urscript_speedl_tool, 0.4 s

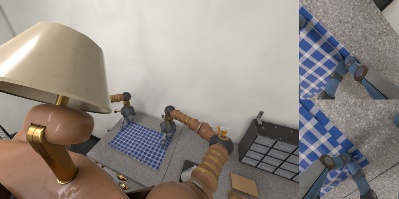R 156 904 782, 0 100 0, 90 0 -43, 0, tips 0 -9 181, 116 0 177, -1 10 180, -115 0 177. L -198 902 970, -1 100 -1, -90 0 43, 0, tips 0 1 180, 116 0 177, 2 -16 180, -116 0 177. Camera 1837, 0 55 83, 100 -1 0

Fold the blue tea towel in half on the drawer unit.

speedl(in_tool([0.025, -0.001, -0.001, 0.01, -0.02, 0.00]), a=5) # right
rq_move(255) # right
set_thumb([0.000, 0.000, 0.000]) # right
set_index([0.000, 0.000, 0.000]) # right
set_middle([0.000, 0.000, 0.000]) # right
set_ring([0.000, 0.000, 0.000]) # right
speedl(in_tool([-0.023, 0.021, -0.003, 0.00, 0.00, 0.00]), a=5) # left
rq_move(255) # left
set_thumb([0.000, 0.000, 0.000]) # left
set_index([0.000, 0.000, 0.000]) # left
set_middle([0.000, 0.000, 0.000]) # left
set_ring([0.000, 0.000, 0.000]) # left
